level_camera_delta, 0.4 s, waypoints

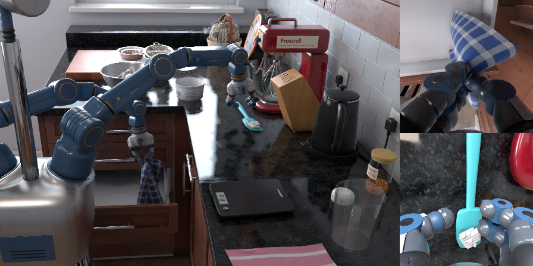R 191 688 1690, 19 97 14, 96 -21 16, 30, tips 0 -27 108, 15 25 109, -15 26 110. L -212 935 1660, 14 97 -18, 99 -12 11, 0, tips 0 10 116, 18 -6 119, -16 -7 119. Camera 1664, 1 44 90, 100 -3 0

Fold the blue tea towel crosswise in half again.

R500500500500500500499t500500500i500499500m500499499 L501514477500500500500t500492495i497506497m501506497
